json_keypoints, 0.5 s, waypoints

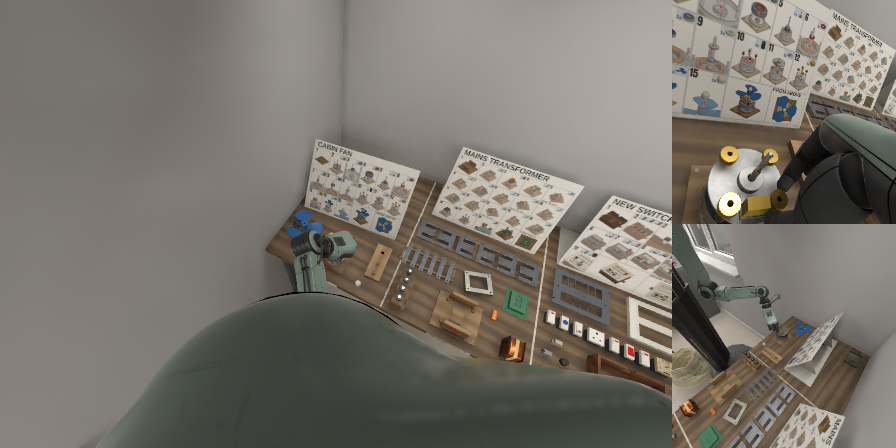R 526 -162 108, 10 3 -99, 19 -98 -2, 12, tips 19 35 148, 21 78 150, 8 54 77, -13 51 69. Base. Head -17 57. Camera 97 -21 1001, 52 -16 -84, -30 -95 0
{"arm": {"points": [514.7, -166.0, 227.8, 523.1, -146.3, 108.7, 529.2, -177.4, 108.2], "thumb": [19.0, 35.3, 148.2], "index": [20.7, 78.0, 149.8], "middle": [8.4, 54.4, 76.8], "ring": [-13.5, 50.8, 69.1]}, "base": [0.0, 0.0, 0.000], "head": [-0.302, 1.001]}

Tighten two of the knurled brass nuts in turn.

{"arm": {"points": [515.9, -165.3, 243.0, 524.0, -142.9, 123.9, 531.3, -179.4, 123.4], "thumb": [19.3, 30.3, 148.2], "index": [19.7, 80.6, 149.8], "middle": [7.4, 52.8, 87.2], "ring": [-13.5, 49.0, 79.5]}, "base": [0.1, 0.0, 0.000]}
